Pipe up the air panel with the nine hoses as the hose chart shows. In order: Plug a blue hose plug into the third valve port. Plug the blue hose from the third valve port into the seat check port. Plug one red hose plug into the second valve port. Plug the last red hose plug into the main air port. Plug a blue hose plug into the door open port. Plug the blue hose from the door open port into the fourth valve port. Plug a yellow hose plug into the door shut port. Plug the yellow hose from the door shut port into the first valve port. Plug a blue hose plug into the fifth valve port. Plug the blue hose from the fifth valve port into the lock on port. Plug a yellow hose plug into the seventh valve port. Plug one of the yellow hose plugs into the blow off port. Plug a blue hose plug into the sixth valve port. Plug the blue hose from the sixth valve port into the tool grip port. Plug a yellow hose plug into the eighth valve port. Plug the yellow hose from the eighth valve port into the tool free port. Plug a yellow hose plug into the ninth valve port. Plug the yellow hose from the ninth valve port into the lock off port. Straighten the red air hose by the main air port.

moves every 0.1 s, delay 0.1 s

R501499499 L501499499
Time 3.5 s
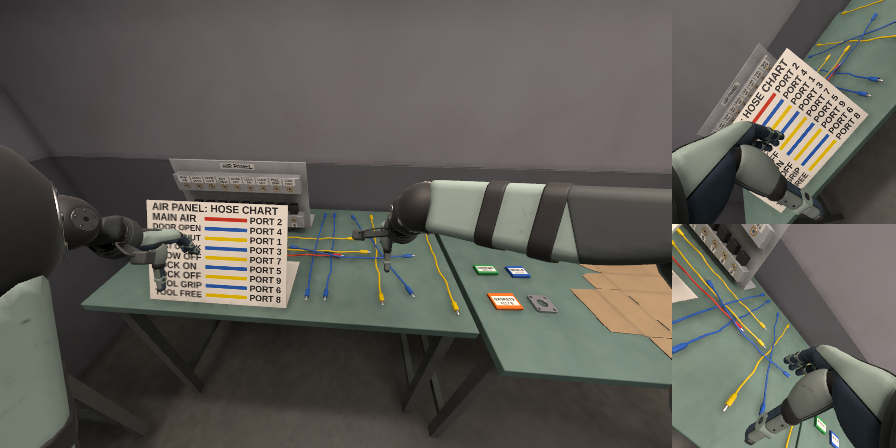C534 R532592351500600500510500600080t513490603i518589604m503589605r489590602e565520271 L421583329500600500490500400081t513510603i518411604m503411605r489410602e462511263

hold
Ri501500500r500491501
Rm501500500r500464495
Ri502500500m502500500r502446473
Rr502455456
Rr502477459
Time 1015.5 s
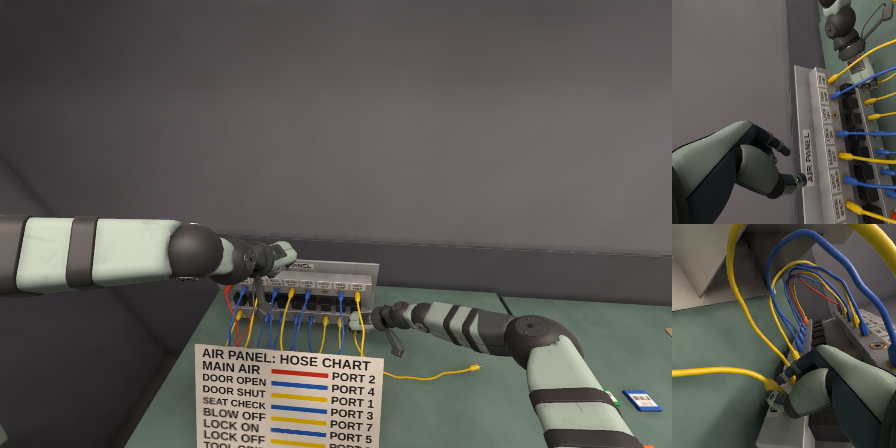C534 R516676349486595529401484505003t513527604i514548606m506538553r492536547e583590293 L469598341471588538430508429017t512481605i513440605m505464562r492466555e413525271

hold
hold
hold
hold
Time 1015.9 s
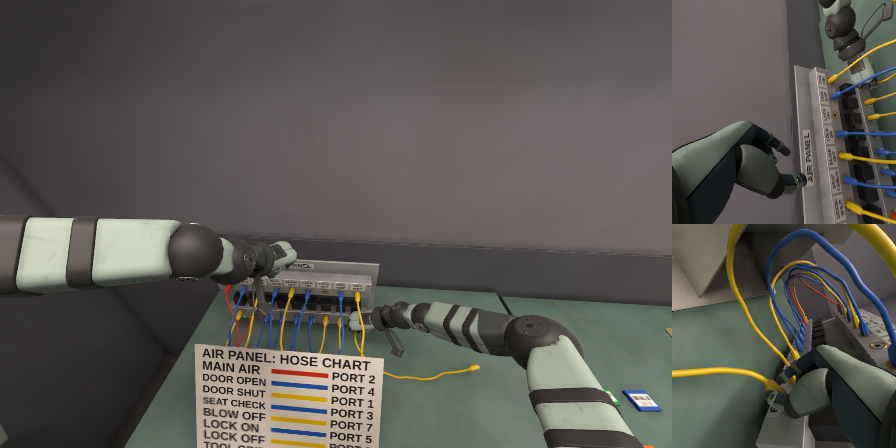C534 R516676349486595529401484505003t514527604i514548606m506538553r492536547e583590293 L469598341471588538430508429017t512481605i513440605m505464562r492466555e413525271

hold
hold
hold
hold
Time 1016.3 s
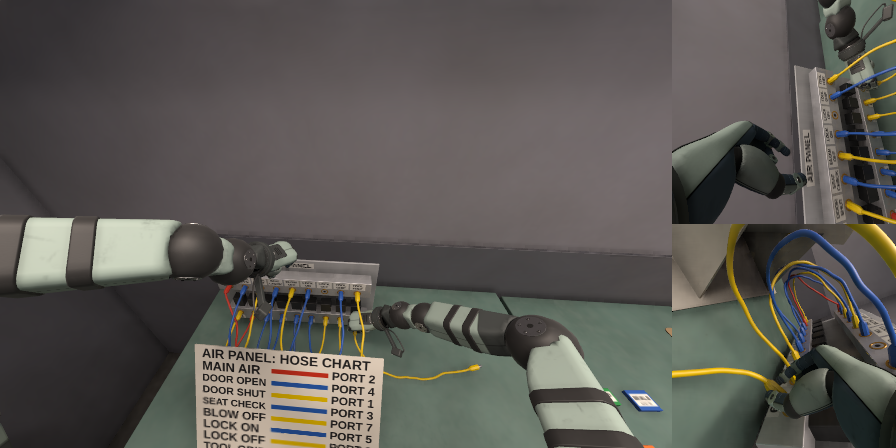C534 R516676349486595529401484505003t514527604i514548606m506538553r492536547e583590293 L469598341471588538430508429017t512481605i513440605m505464562r492466555e413525271

hold
hold
hold
hold
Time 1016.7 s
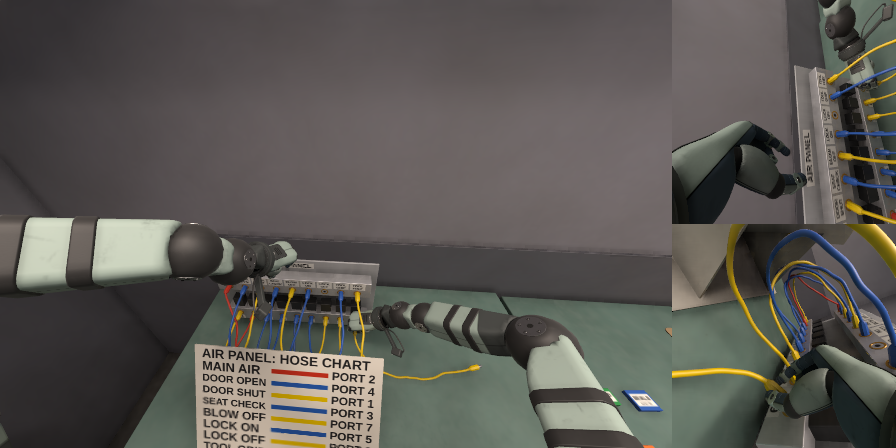C534 R516676349486595529401484505003t514527604i514548606m506538553r492536547e583590293 L469598341471588538430508429017t512481605i513440605m505464562r492466555e413525271

hold
hold
hold
hold
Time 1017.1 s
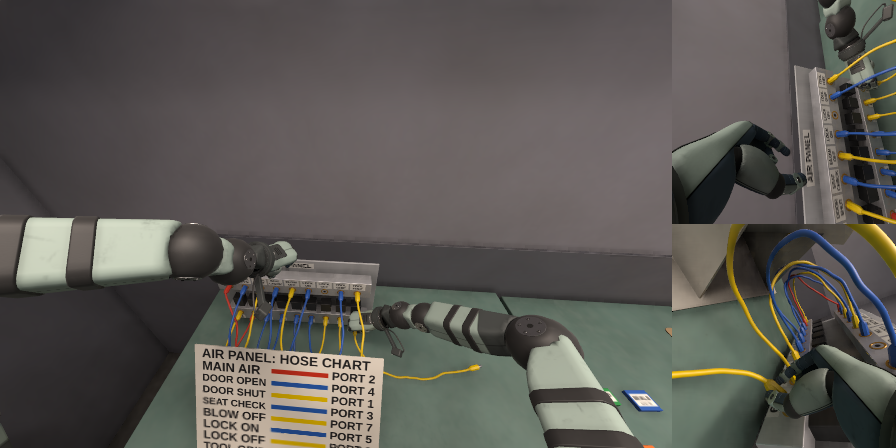C534 R516676349486595529401484505003t514527604i514548606m506538553r492536547e583590293 L469598341471588538430508429017t512481605i513440605m505464562r492466555e413525271

hold
hold
hold
hold
hold
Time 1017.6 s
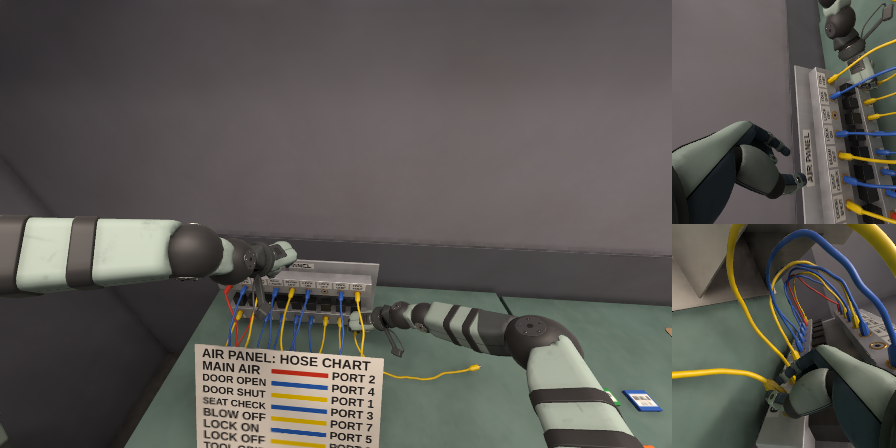C534 R516676349486595529401484505003t514527604i514548606m506538553r492536547e583590293 L469598341471588538430508429017t512481605i513440605m505464562r492466555e413525271

Rt500510497
hold
hold
R501499499
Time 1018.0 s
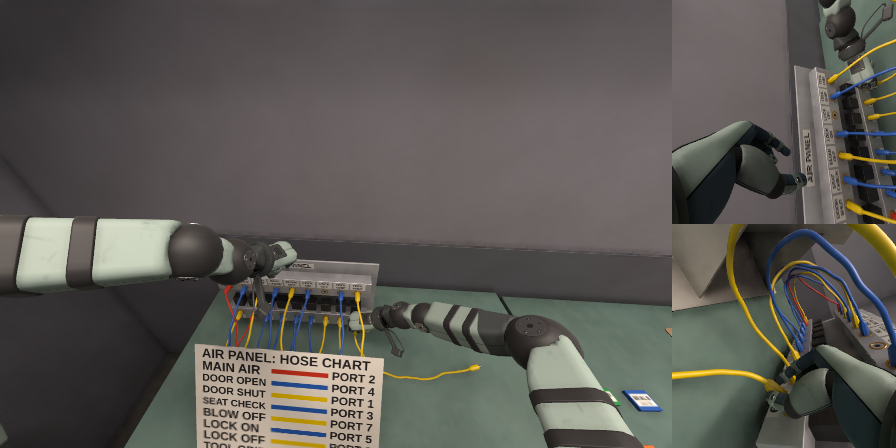C534 R516676349486595529401484505003t513527604i514548606m506538553r492536547e583590293 L469598341471588538430508429017t512481605i513440605m505464562r492466555e413525271

R502499499501502499500
R502500500502504498500
R502500500503504498500
R501500500503503499500
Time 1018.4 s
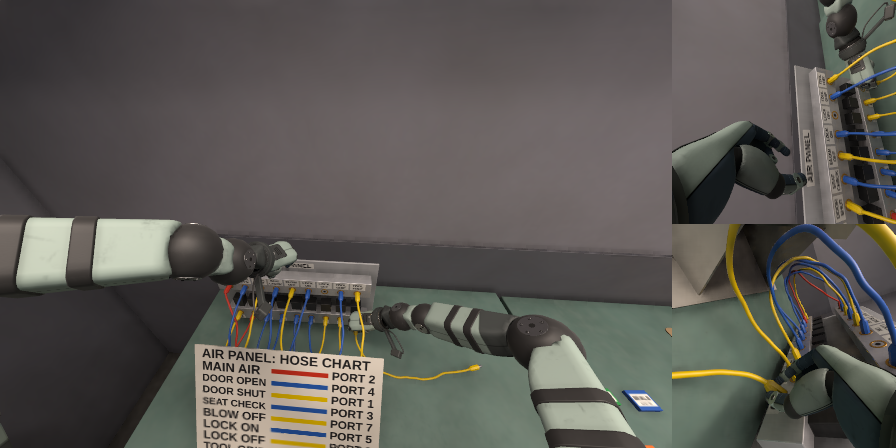C534 R517676349489594531401486508003t512527604i514548606m506538553r492536547e584589293 L469598341471588538430508429017t512481605i513440605m505464562r492466555e413525271

R501499500
R500499501
R500499501
R500499501
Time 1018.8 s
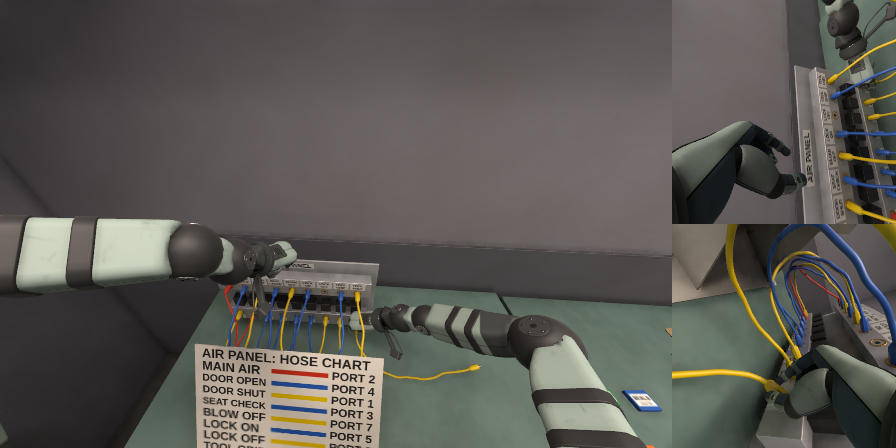C534 R517676350490594533401486510003t512527604i514548606m506538553r492536547e584589293 L469598341471588538430508429017t512481605i513440605m505464562r492466555e413525271

R500499501
R500499501
hold
R501499500
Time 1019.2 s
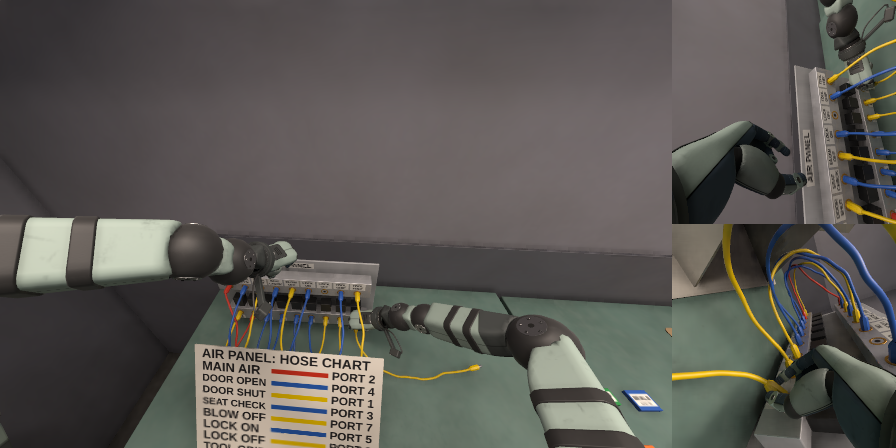C534 R517676351490594533401486509003t512527604i514548606m506538553r492536547e584589293 L469598341471588538430508429017t512481605i513440605m505464562r492466555e413525271

hold
Rt502509497
hold
hold
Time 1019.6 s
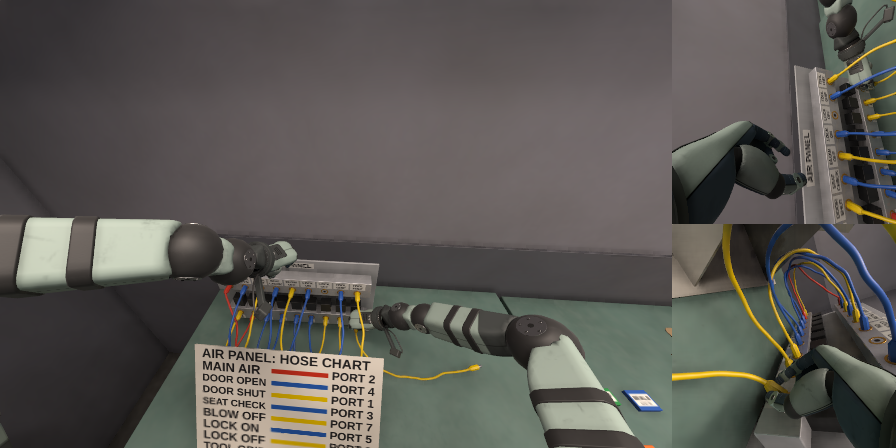C534 R518676351490594533401486509003t512527604i514548606m506538553r492536547e584590293 L469598341471588538430508429017t512481605i513440605m505464562r492466555e413525271

R500500499
R500500498499500500500
R500499498497500500500
R500499498496500500500
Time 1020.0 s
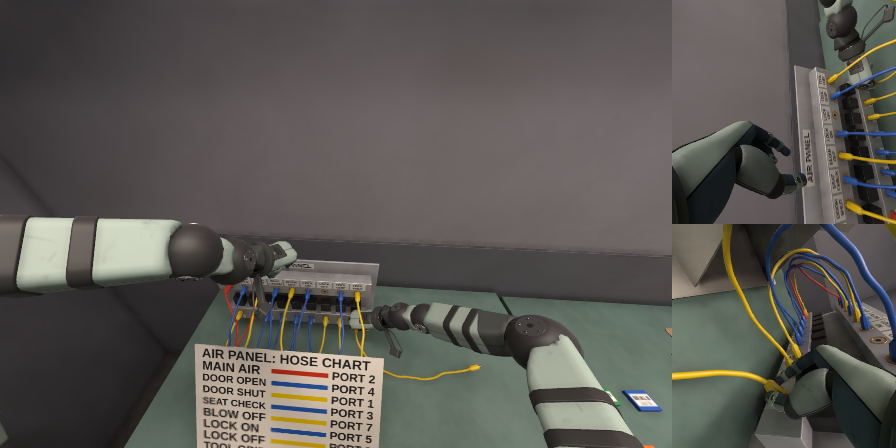C534 R517676351490594532401486510003t513527604i514548606m506538553r492536547e583590293 L469598341471588538430508429017t512481605i513440605m505464562r492466555e413525271

R500499497496500501500
R500500497497499501500
R500500497498500500500
R500499497498500500500
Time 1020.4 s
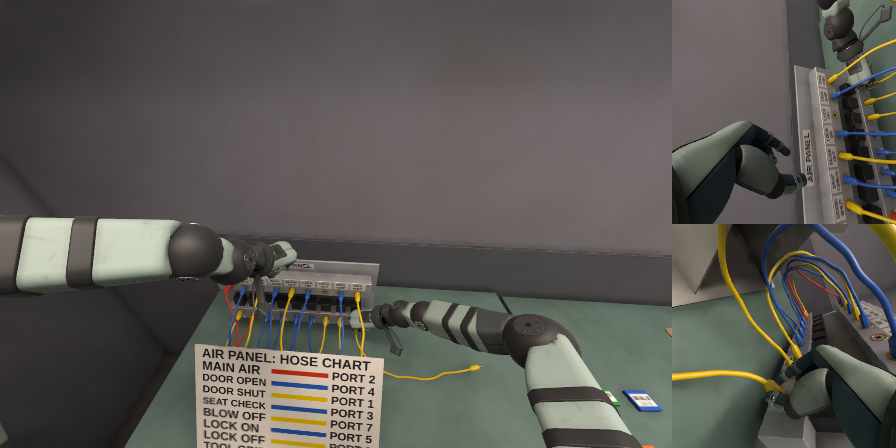C534 R517676350489596527401486510003t513527604i514548606m506538553r492536547e582589294 L469598341471588538430508429017t512481605i513440605m505464562r492466555e413525271

hold
hold
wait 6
R500500499
R500501500
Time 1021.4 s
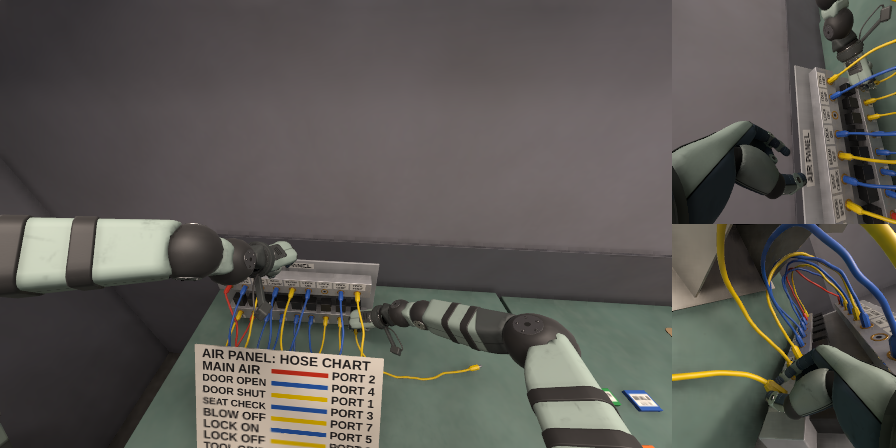C534 R517676350489596526401486510003t513527604i514548606m506538553r492536547e582589294 L469598341471588538430508429017t512481605i513440605m505464562r492466555e413525271

R499501500
R499501499
R499501499
R500500500
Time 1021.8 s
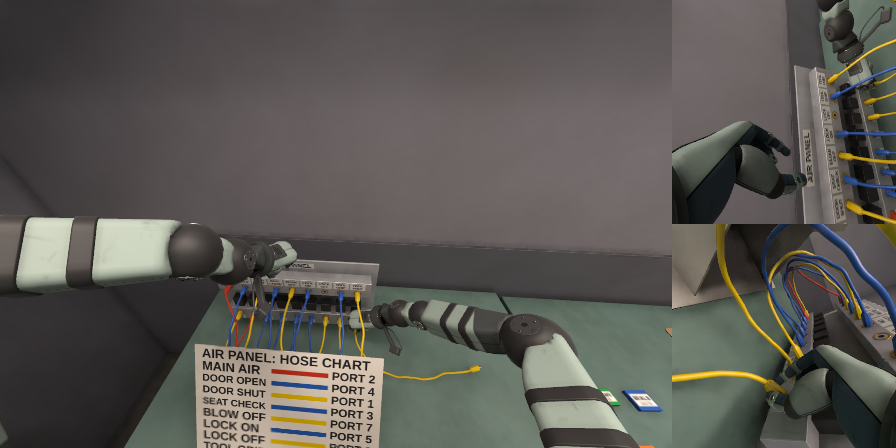C534 R517677350489596526401486510003t513527604i514548606m506538553r492536547e582590294 L469598341471588538430508429017t512481605i513440605m505464562r492466555e413525271

R500499501
hold
R500499501
R501499501
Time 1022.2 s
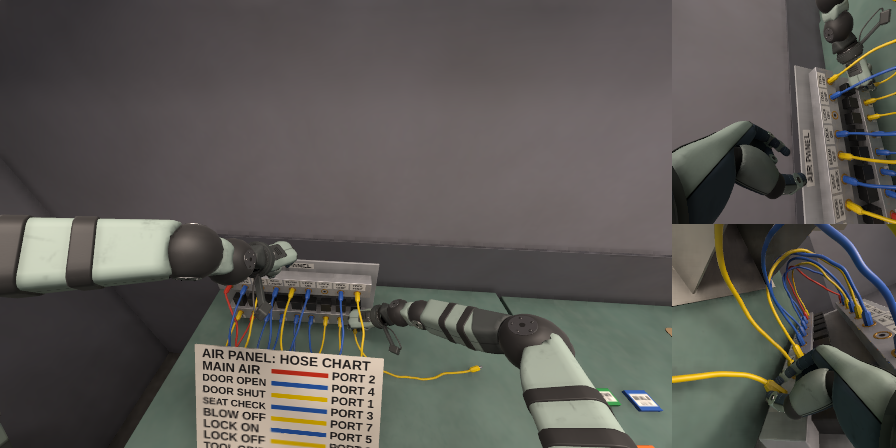C534 R517677351489596526401486510003t513527604i514548606m506538553r492536547e581590294 L469598341471588538430508429017t512481605i513440605m505464562r492466555e413525271

R501499501
hold
R500499500
Rt502509498i501491497
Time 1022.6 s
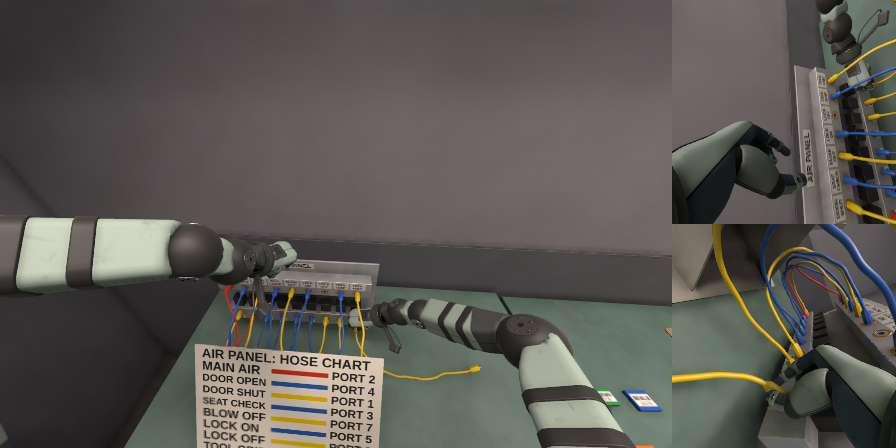C534 R517677351489596526401486510001t513528603i514546605m506538553r492536547e581590294 L469598341471588538430508429017t512481605i513440605m505464562r492466555e413525271

hold
hold
hold
hold
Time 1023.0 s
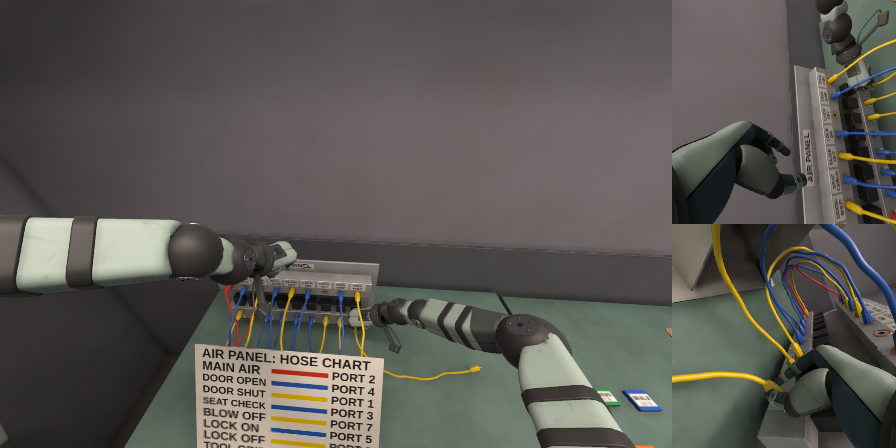C534 R517677351489596526401486510001t514528604i514546605m506538553r492536547e581590294 L469598341471588538430508429017t512481605i513440605m505464562r492466555e413525271

Ri501490497
hold
hold
hold
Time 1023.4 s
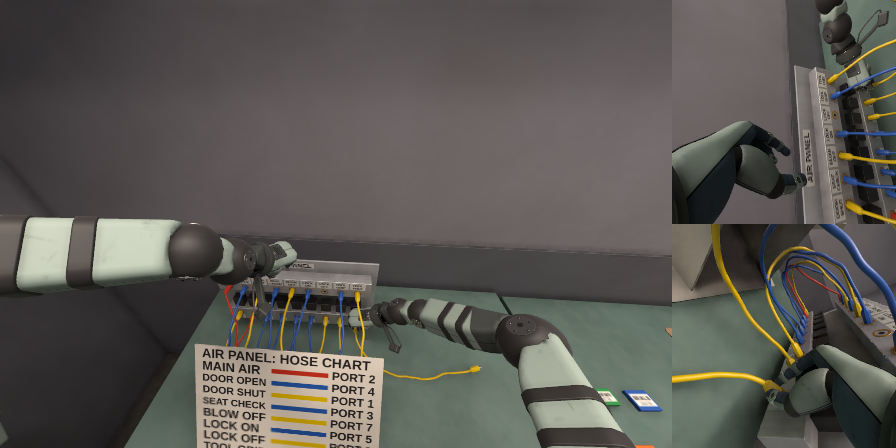C534 R517677351489596526401486510001t514528604i513546606m506538553r492536547e581590294 L469598341471588538430508429017t512481605i513440605m505464562r492466555e413525271

hold
hold
hold
hold
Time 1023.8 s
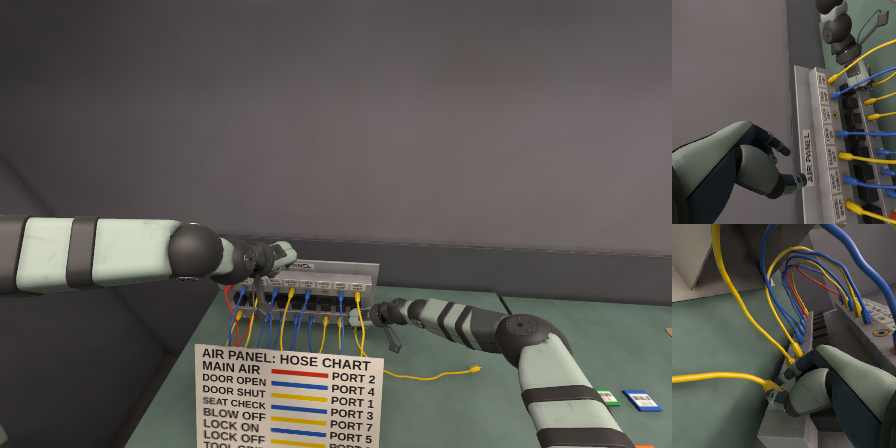C534 R517677352489596526401486510001t514528604i513546606m506538553r492536547e581590294 L469598341471588538430508429017t512481605i513440605m505464562r492466555e413525271

R500498498501499500500
R500497498503499500500t501510497i502490496
R500497498504499500500
R500497498504499500500
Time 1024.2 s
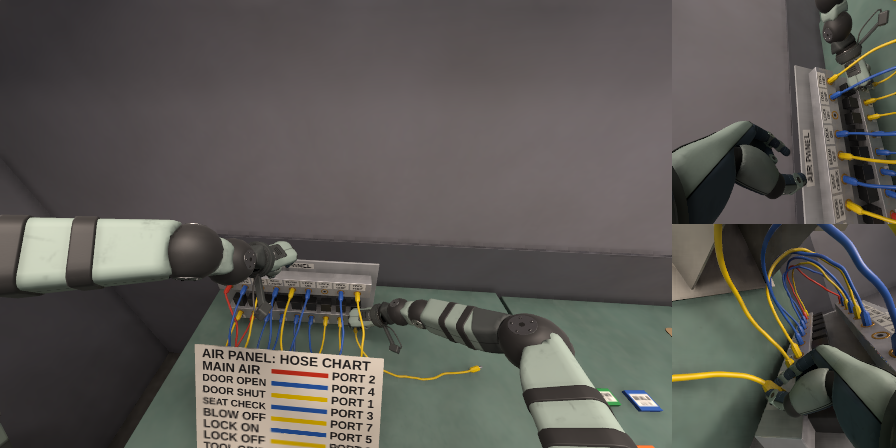C534 R517676351489595529401486508000t514528604i514545605m506538553r492536547e581590294 L469598341471588538430508429017t512481605i513440605m505464562r492466555e413525271

R501497498504500500500
R500497498504500500500
R500497499504499499500
R500497499505499499500
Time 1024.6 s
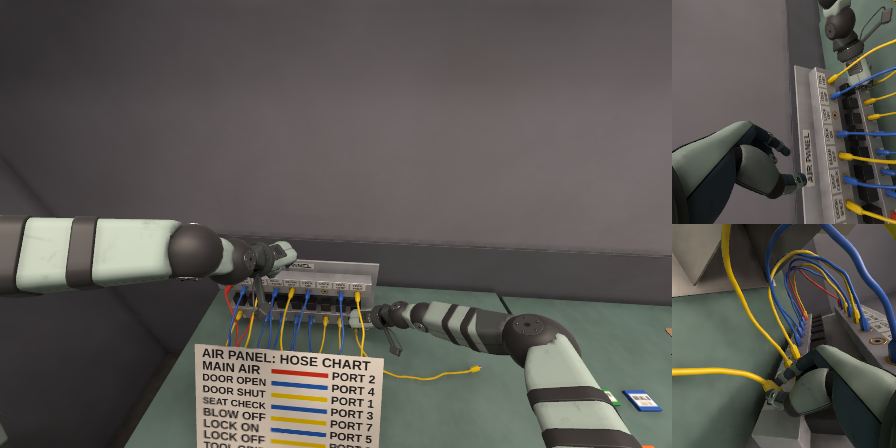C534 R517676351489594533401486507000t514528604i514545605m506538553r492536547e583589294 L469598341471588538430508429017t512481605i513440605m505464562r492466555e413525271

R500497499505499499500
R500497499504500500500
R500496499504500500500
R501496499505499500500e504502498
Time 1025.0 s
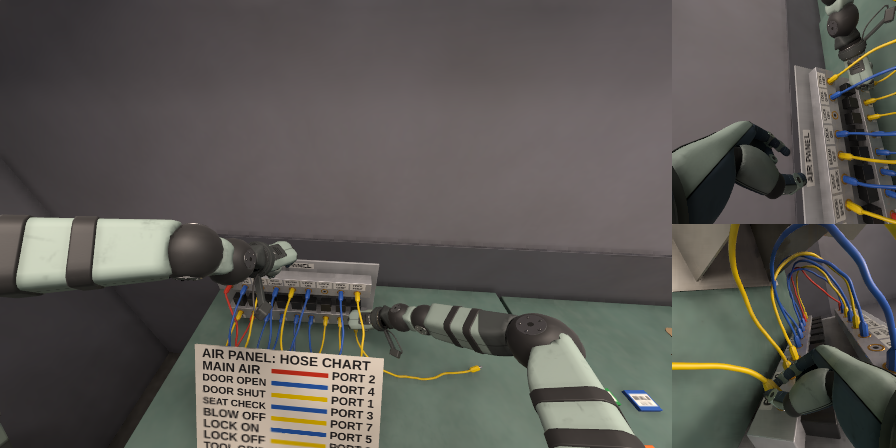C534 R517675351490591539401486505000t515528604i514545605m506538553r492536547e584589293 L469598341471588538430508429017t512481605i513440605m505464562r492466555e413525271

R501496499505499499500t499511497
R500498498504499499500
R499498498504499500500
R499497498504500500500
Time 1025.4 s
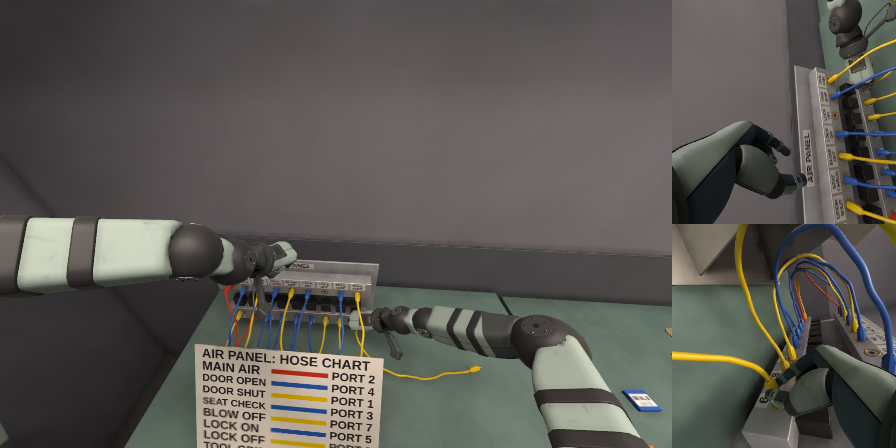C534 R517674351490589545401487503000t514529604i514544605m506538553r492536547e585589293 L469598341471588538430508429017t512481605i513440605m505464562r492466555e413525271

hold
R500498499
hold
hold
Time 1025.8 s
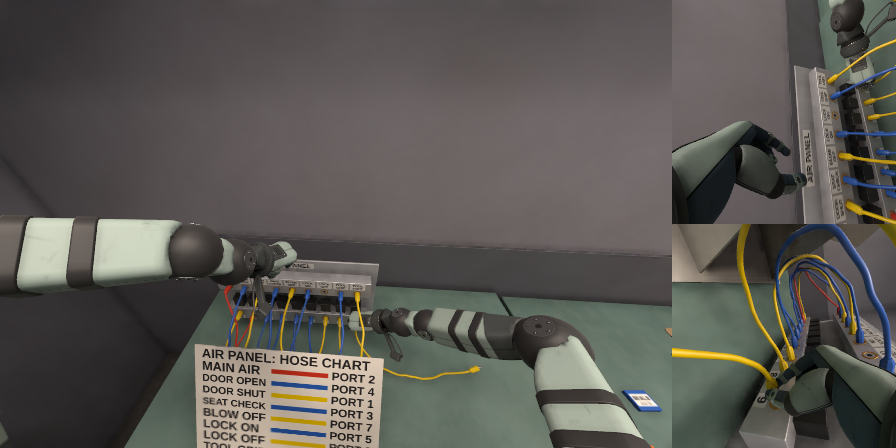C534 R517674351490588547401487503000t514529604i514544605m506538553r492536547e586589293 L469598341471588538430508429017t512481605i513440605m505464562r492466555e413525271

hold
Rt500517493i503485493m500500501
Rt501527487i505475486r500500501
Rt502531484i506472482
Ri506471482r499500500
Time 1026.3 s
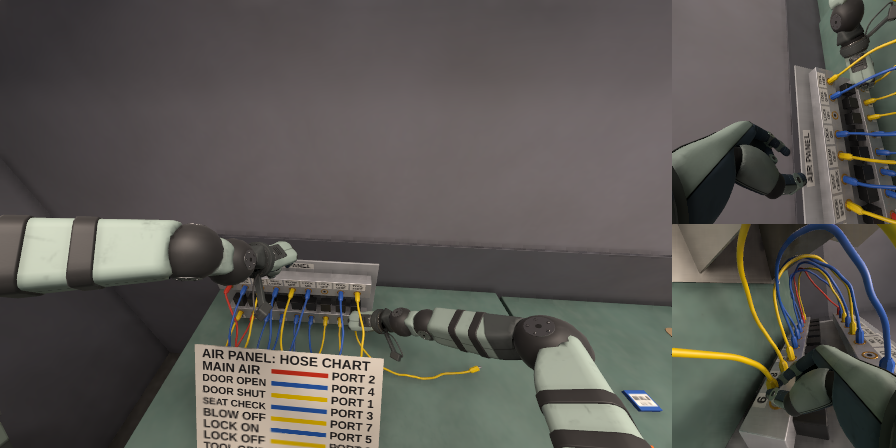C534 R517674351490588547401487503000t514530604i514544605m506538554r492536548e586589293 L469598341471588538430508429017t512481605i513440605m505464562r492466555e413525271

Rm500500499
R500499500i506471482
hold
R500499501
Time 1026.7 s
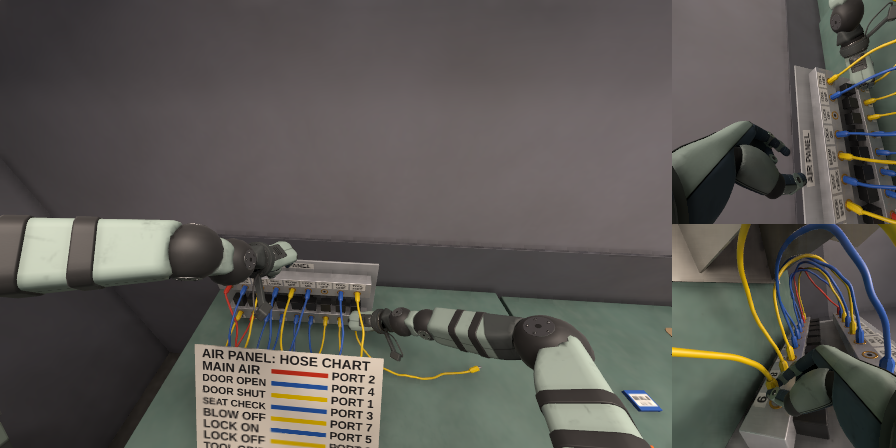C534 R517674351490588547401487503000t514530604i514543605m506538553r491536547e586589293 L469598341471588538430508429017t512481605i513440605m505464562r492466555e413525271

hold
R500499502
R500499502
R501499503
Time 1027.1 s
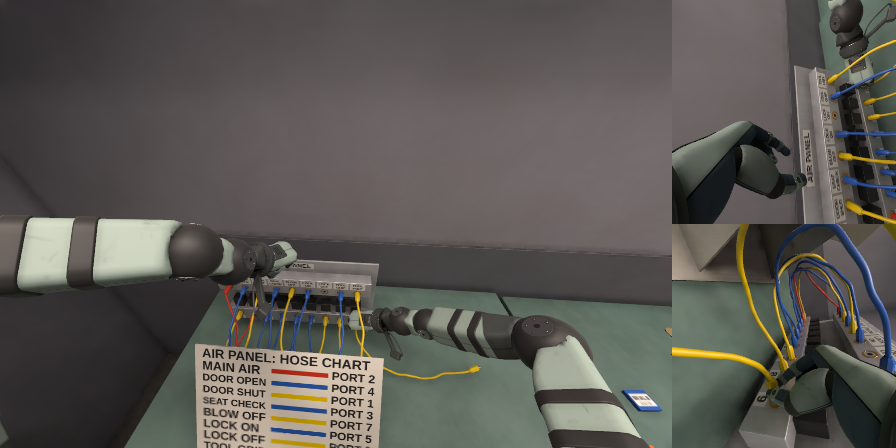C534 R517674352490588546401487503000t514530604i514543605m506538553r491536547e585589293 L469598341471588538430508429017t512481605i513440605m505464562r492466555e413525272

R501499503
R501499504
R501499504
R501499504501500500500
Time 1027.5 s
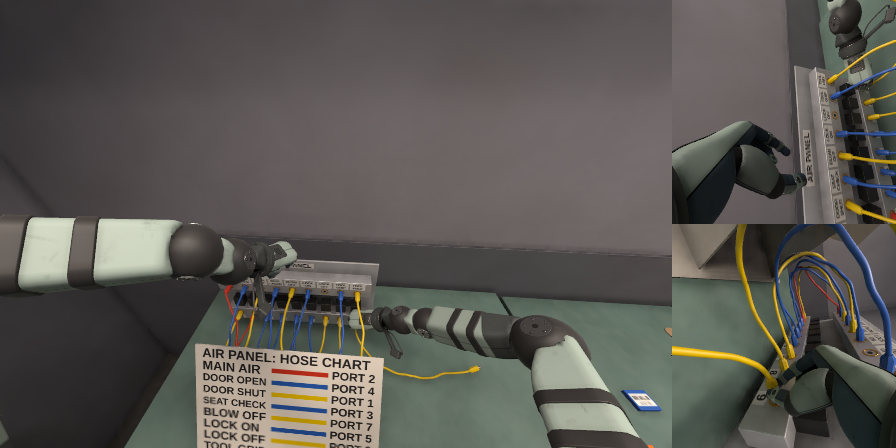C534 R517674353490588546401487503000t514530604i514543605m506538553r491536547e585589293 L469598341471588538430508429017t512481605i513440605m505464562r492466555e413525272

hold
R501498504
R502498505
R502498506
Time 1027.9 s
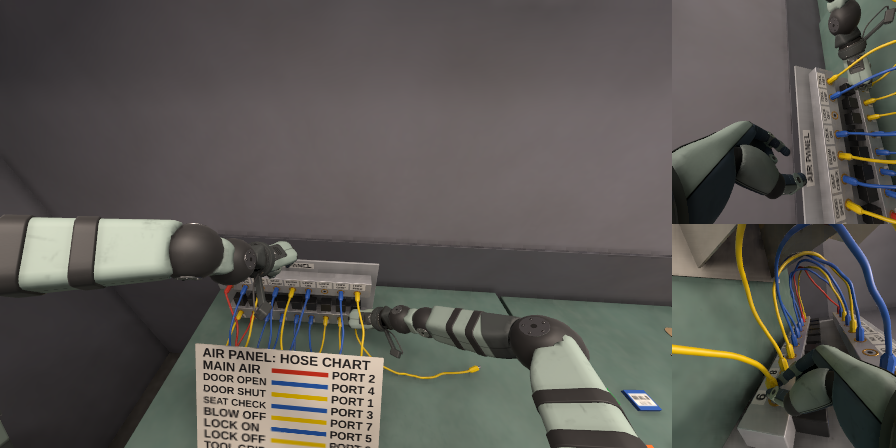C534 R517674353489588546401487502000t515530604i514543605m506538553r491536547e585589294 L469598342471588538430508429017t512481605i513440605m505464562r492466555e413525272

R502499506
R502499507
hold
R503499507
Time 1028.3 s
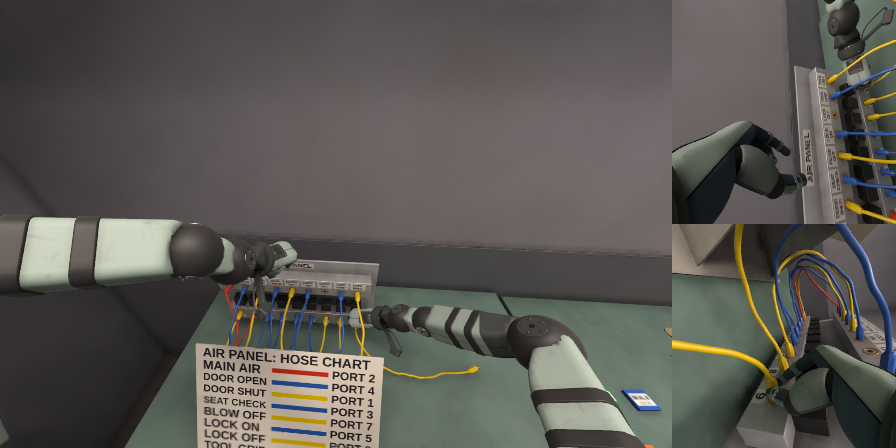C534 R517674354489588546401487502000t516531604i514544605m506538553r491536547e584589294 L469598342471588538430508429017t512481605i513440605m505464562r492466555e413525272

R503499507
R503499508
R503499508
R503499508t499529484i506470481
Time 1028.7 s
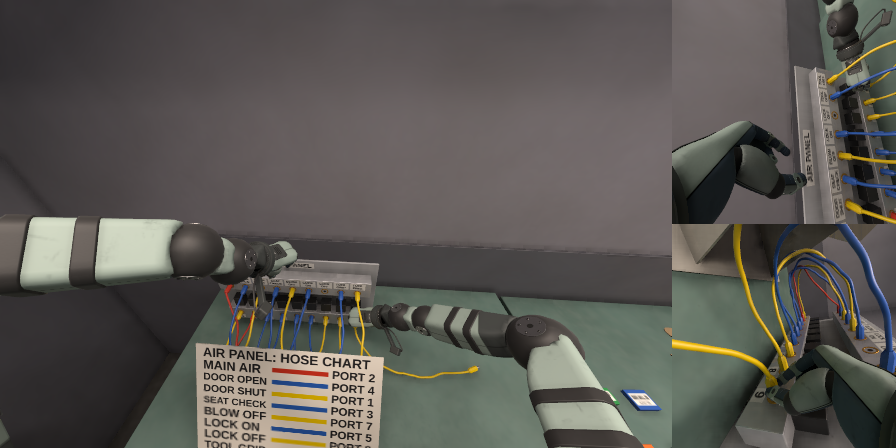C534 R517674355489588546401487502000t516531604i514544605m506538553r491536547e584590294 L469598342471588538430508429017t512481605i513440605m505464562r492466555e414525273

hold
hold
R503498504
R503498503t498526487i505472483
R502498502t498523489i505474485
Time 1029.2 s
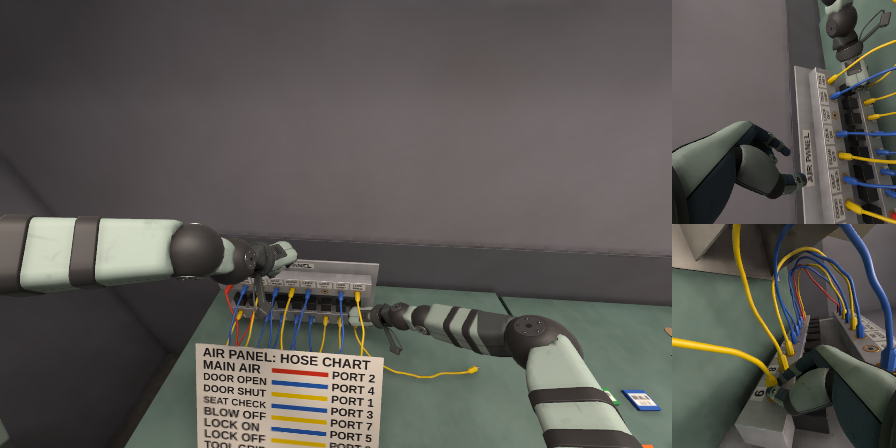C534 R517674355489588546401487502000t516531603i514544605m506538553r491536547e584590294 L469598342471588538430508429017t512481605i513440605m505464562r492466555e414525272

R502498501t497522490i504476487
R502498499t497521490i504477487
R502498498t497520491i504477488
R501499498i504478488
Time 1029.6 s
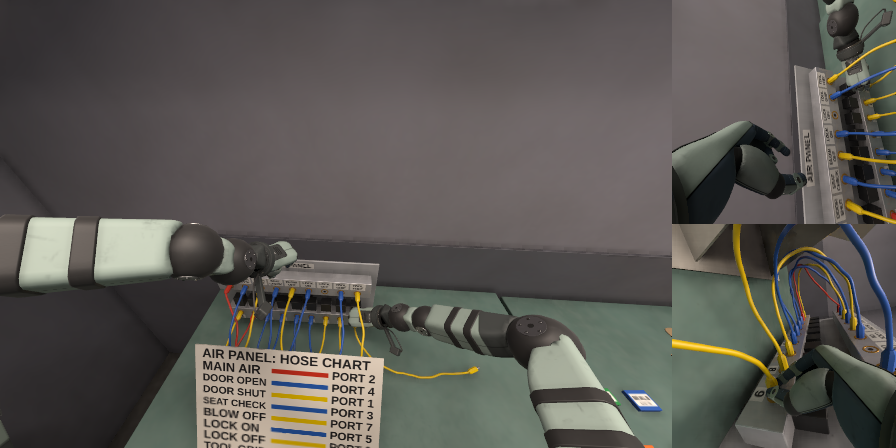C534 R517674354490588547401487503000t514531603i514544605m506538553r491536547e584589293 L469598341471588538430508429017t512481605i513440605m505464562r492466555e413525271

R501499497t498519492i504478489
R501498495
R500498495t498519492i504479489
hold
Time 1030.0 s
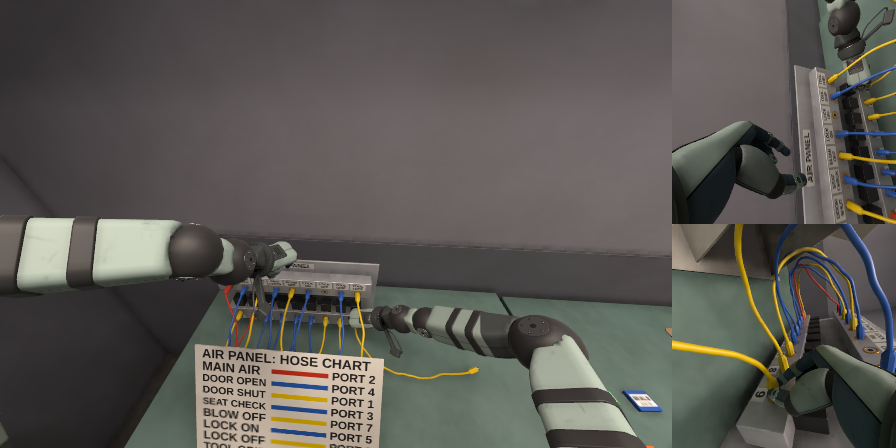C534 R517674354490588547401487503000t513531604i514545606m506538553r491536547e585589293 L469598341471588538430508429017t512481605i513440605m505464562r492466555e413525271

hold
R500498496
hold
R500499498500500500500 L500497498
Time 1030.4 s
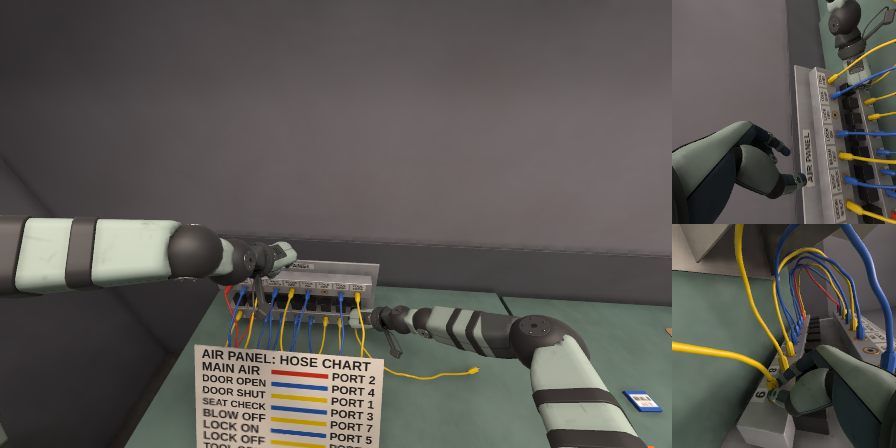C534 R517674353490588547401487503000t512531604i514544605m506538553r491536547e585589292 L469598341471588538430508429017t512481605i513440605m505464562r492466555e413525271

hold
hold
Rt501518492 L501500498
R500499499500500500500 L501499499
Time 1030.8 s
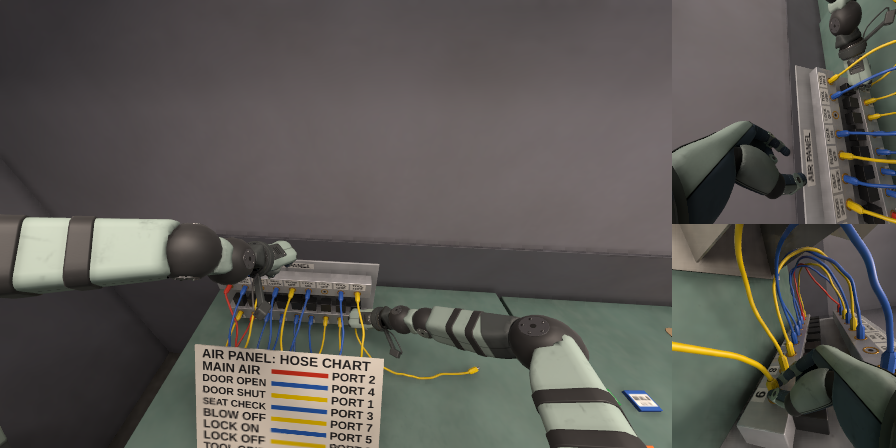C534 R517674354490588547401487503000t512531604i514544605m506538553r491536547e585589293 L468597341471588538430508429017t512481605i513440605m505464562r492466555e413525271

hold
hold
hold
Rt500518493i503481491 L500499498
Rt500509497i502490496
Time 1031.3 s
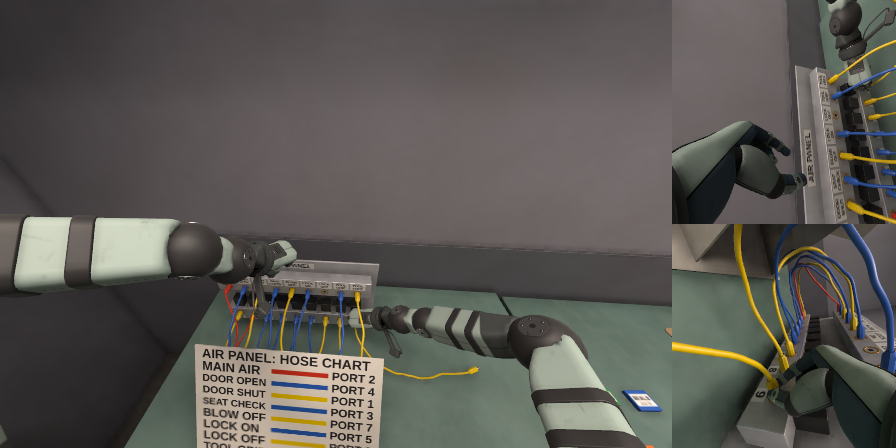C534 R517674354490588547401487504000t513530604i514544605m506538553r491536547e584589293 L469597341471588538430508429017t512481605i513440605m505464562r492466555e413525271

Rt500499500i499500500
Ri499500500
Ri500501500
Rt500499500
Ri500501499
Rt500495500i499506499m500500501r500500501
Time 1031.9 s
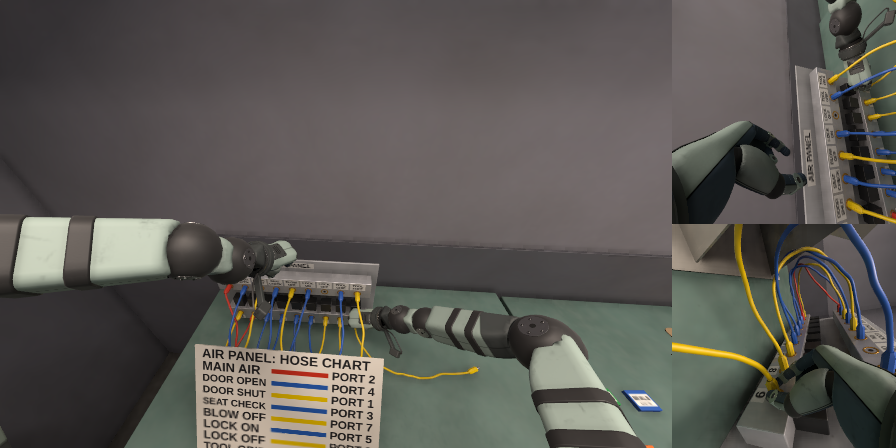C534 R517674354490588547401487503001t513528604i514546606m506538553r491536547e584589293 L468597341471588538430508429017t512481605i513440605m505464562r492466555e413525271

Rt500491500i498513499m500500502r500499504
Rt500490500i499514499m500499506
Rt500494500i499509500m500499504r501499505
Rm500499506r501499504
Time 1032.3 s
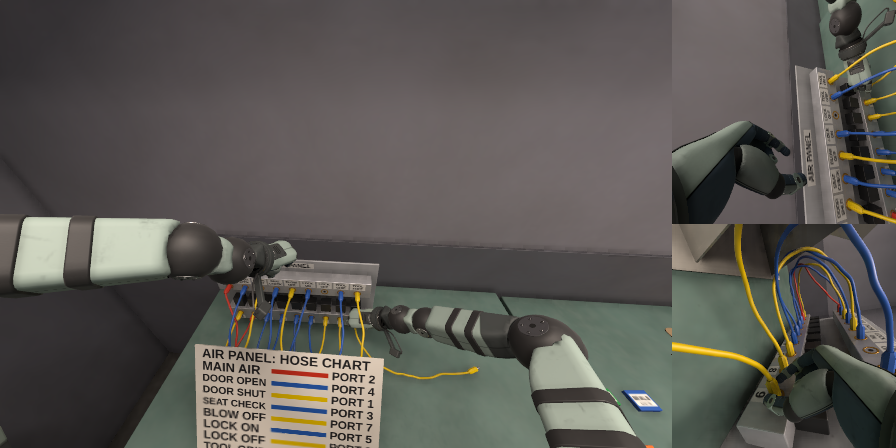C534 R517674354490588547401487503015t513520604i513558604m506537556r491535551e584589293 L468597341471588538430508429017t512481605i513440605m505464562r492466555e413525271

Rt500500501i500500501m500500505r501499504
hold
hold
hold
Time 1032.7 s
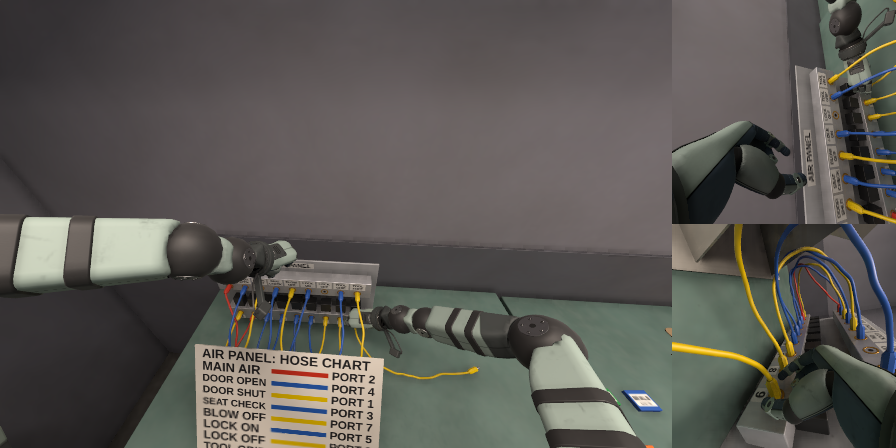C534 R517674354490588547401487503017t513518605i513560605m506536562r492534555e584589293 L468597341471588538430508429017t512481605i513440605m505464562r492466555e413525271

hold
R500494495
R500489491500499500500
R501487490
R503487490499500500500
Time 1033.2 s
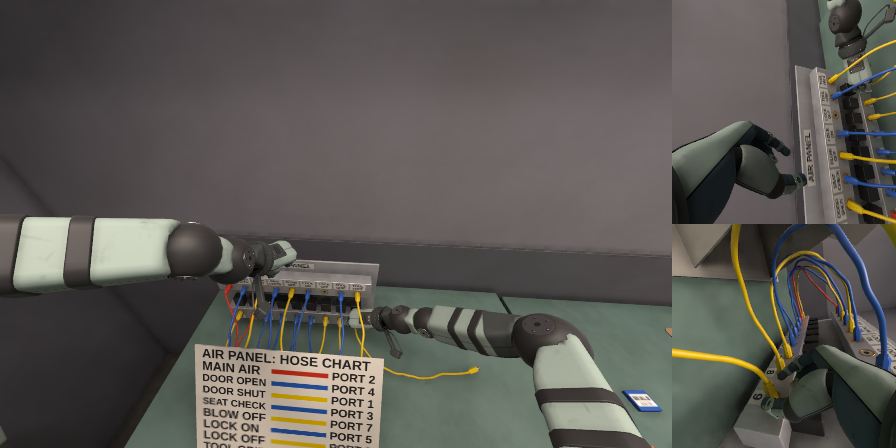C534 R517672352490588547401487503017t513519605i513560605m506537562r492534555e586587293 L468597341471588538430508429017t512481605i513440605m505464562r492466555e413525271

R509488489497501501500
R515491488494502502500
R522493489493503502500
R525495490493504502500 L501499499
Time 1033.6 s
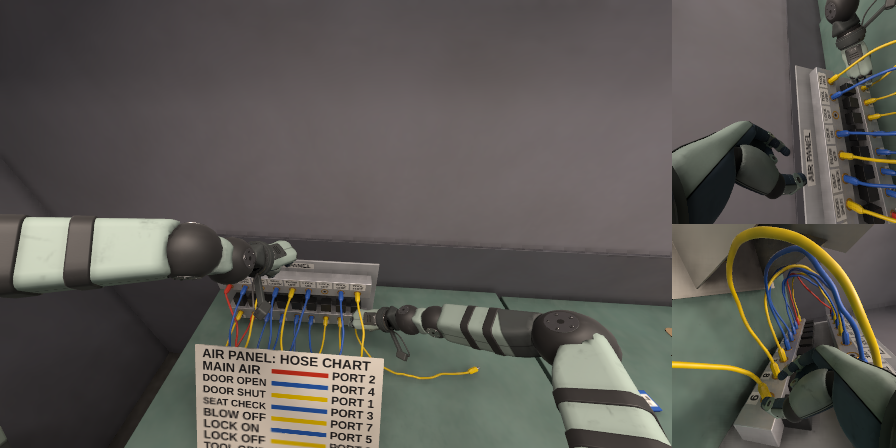C534 R520667348489589544401486505017t513519605i513560605m506537562r492534555e591583291 L469597341471588538430508429017t512481605i513440605m505464562r492466555e413525271

R526495491495505501500
R524496492496505500500
R524495493497505500500e516496489
R525495494497505500500
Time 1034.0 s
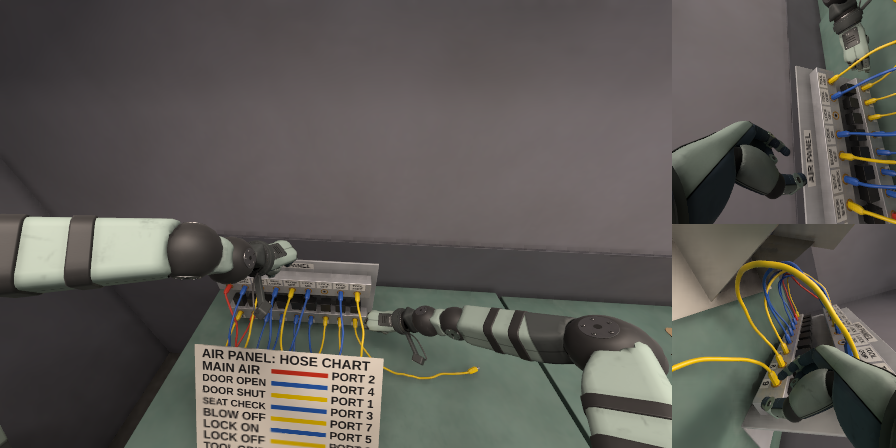C534 R532666344491593536402485513017t513519605i513560605m506537562r492534555e600579285 L469597341471588538430508429017t512481605i513440605m505464562r492466555e413525271

R525495494497505499500
R525495494497505499500
R525496494497505500500
R524496495497506500500
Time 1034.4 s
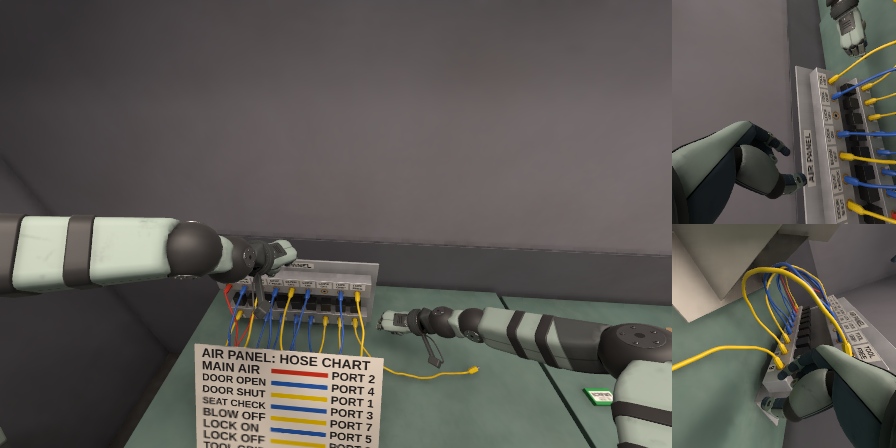C534 R543664342494594533403487522017t513519605i513560605m506537562r492534555e606576280 L469597341471588538430508429017t512481605i513440605m505464562r492466555e413525271

R523498494497506499500
R522498495497506499500e511500489
R522499495498507500500
R522500494498508500500
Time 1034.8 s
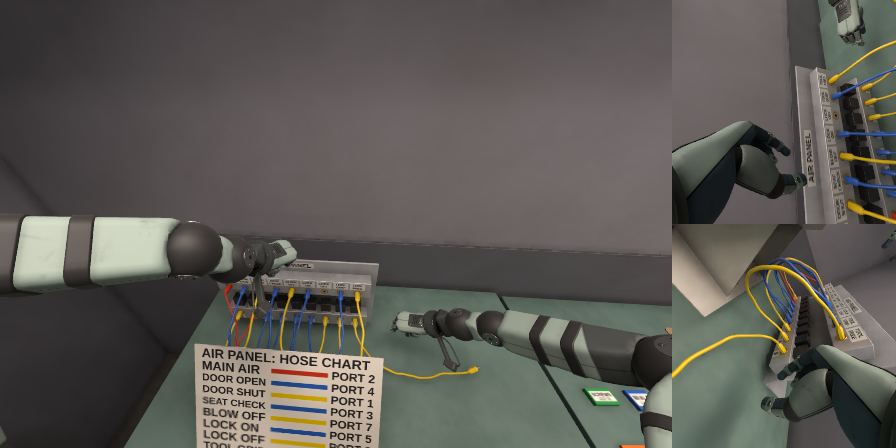C534 R551663340497595530405488529017t513519605i513560605m506537562r492534555e610575276 L469597341471588538430508429017t512481605i513440605m505464562r492466555e413525271

R521500493498508500500
R521499494498509499500
R520500494498509499500
R519500494498508500500
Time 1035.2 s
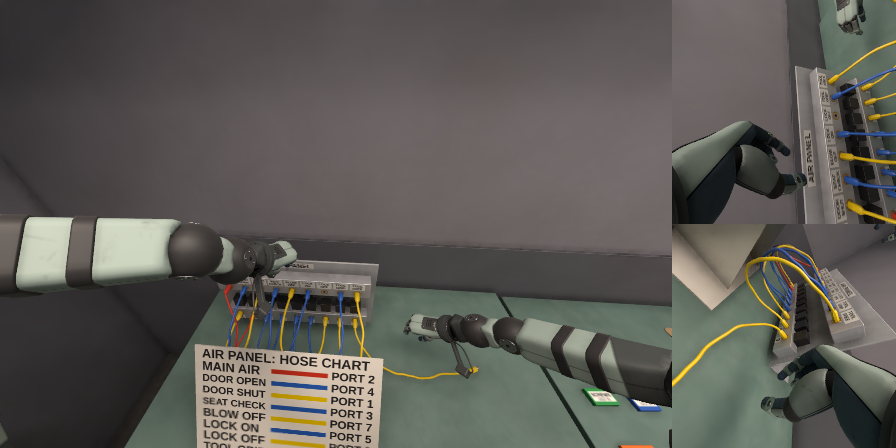C534 R561664338501596527409489541017t513519605i513560605m506537562r492534555e614575271 L468597341471588538430507429017t512481605i513440605m505464562r492466555e413525271

R520501494499509500500
R520501494499509500500
R519501494498508500500
R519501494498508499500
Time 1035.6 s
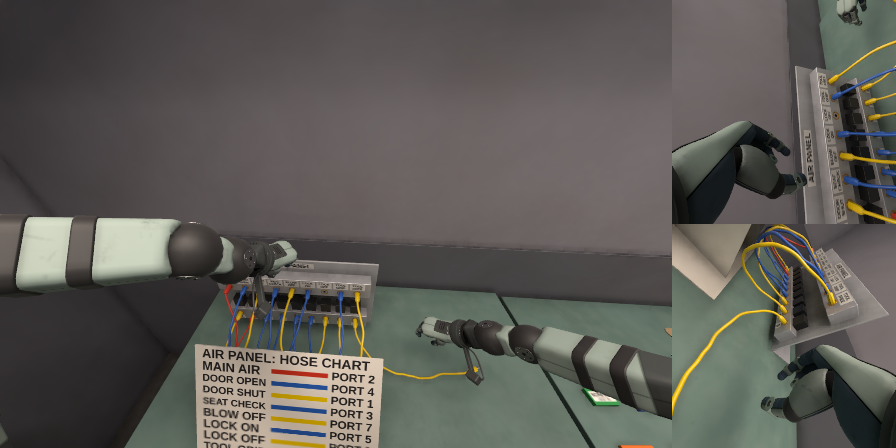C534 R570664336504597525415490553017t513519605i513560605m506537562r492534555e618575266 L468597341471588538430507429017t512481605i513440605m505464562r492466555e413525271

R518501494498509499500
R518501494498509500500
R518501494498508500500
R518501494498508500500
